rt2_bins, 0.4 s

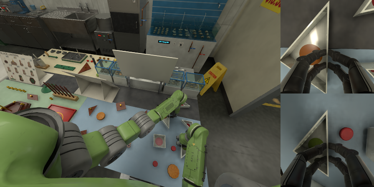R 317 -230 880, 0 0 -100, 0 100 0, 0, tips 18 -5 145, 18 7 146, -18 7 146, -18 -5 145. L 517 -135 881, 1 0 -100, 0 -100 0, 0, tips 18 6 145, 18 -7 146, -18 -6 146, -18 6 146. Base. Camera 106 16 1647, 59 15 -79, 24 -97 0

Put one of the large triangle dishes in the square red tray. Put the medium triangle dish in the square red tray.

0 130 129 150 128 128 128 255 128 128 128 128 128 128 128 128 128 128 128 128 128 128 150 128 128 128 255 128 128 128 128 128 128 128 128 128 128 128 128 128 128 128
